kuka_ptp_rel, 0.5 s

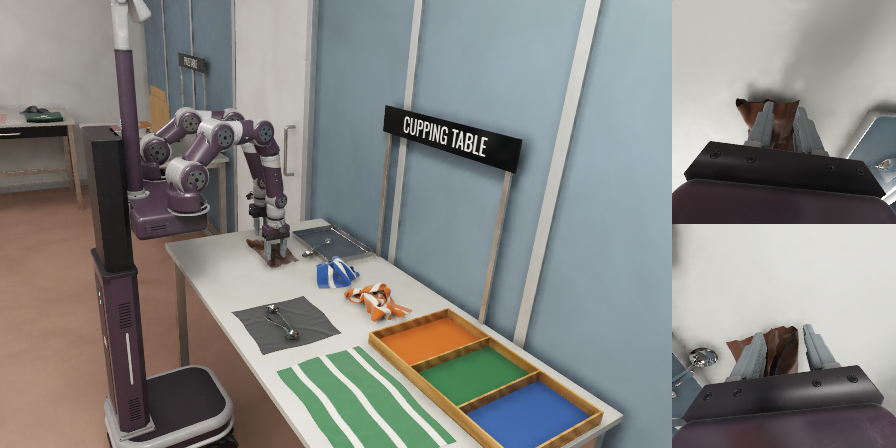R joints -12 42 37 90 0 11 -77, 409 -113 59, 0 0 -100, -100 1 0, 53. L joints -8 51 28 83 1 19 -83, 463 130 57, 0 0 -100, 100 -1 0, 30. Torso joints 805. Base. Camera -396 -1715 885, 52 77 -36, 84 -54 6

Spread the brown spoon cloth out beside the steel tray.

R: PTP_REL {A1 -0.12, A2 0.87, A3 -0.39, A4 -0.95, A5 0.09, A6 0.57, A7 0.04}
R: GRIP(46.7)
L: PTP_REL {A1 -0.14, A2 1.13, A3 -0.26, A4 -1.07, A5 0.04, A6 0.28, A7 0.10}
L: GRIP(33.2)
